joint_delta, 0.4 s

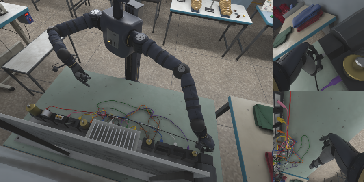R joints 82 25 -82 101 -80 67 -32, 450 93 149, -24 91 -34, 9 -33 -94, 71, tips 15 -12 123, 15 104 124, 6 43 74, -10 41 66, -22 40 59. L joints 79 89 -110 43 -106 47 -93, 276 911 28, 17 9 -98, 36 -93 -3, 5, tips 18 -32 107, 18 -59 108, 7 -45 63, -10 -43 55, -22 -42 50. Torso joints 649. Base. Camera 684 677 862, -46 -34 -82, -65 76 5

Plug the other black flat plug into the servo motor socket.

R500500500500500500500501t500500500i500501500m500500500r500500500l500500500 L495484498473521507493495t500490494i502510494m500500499r500500500l500500500 B500500500
